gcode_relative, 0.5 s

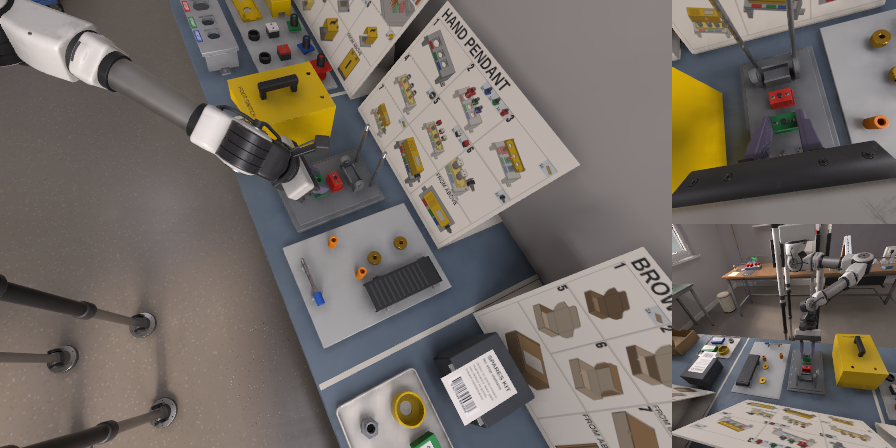R 775 102 63, 61 2 -79, 3 -100 0, 33. Base. Camera 586 -208 652, 28 32 -91, 90 -41 14

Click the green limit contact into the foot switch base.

G91 G1 X0.0 Y0.4 Z-6.2 A-0.4 B-0.4 C0.0 S0.5
